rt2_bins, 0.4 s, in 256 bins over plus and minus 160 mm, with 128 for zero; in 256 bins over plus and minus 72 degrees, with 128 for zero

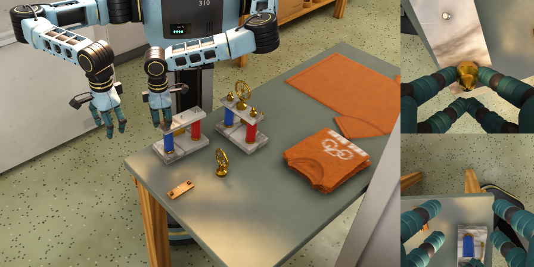R 436 -282 240, 0 0 -100, -87 -49 0, 49, tips 19 -33 131, 19 33 131, -19 32 131, -19 -32 131. L 342 -135 154, 0 0 -100, 99 13 0, 15, tips 19 15 130, 19 -16 130, -19 -6 130, -19 4 131. Base. Camera 1320 -154 985, -73 11 -67, 15 99 0

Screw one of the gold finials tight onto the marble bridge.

0 128 128 128 128 128 128 141 128 128 128 128 128 128 128 128 128 128 128 128 124 128 128 128 128 98 255 128 128 128 128 128 128 128 128 128 128 128 128 128 128 128
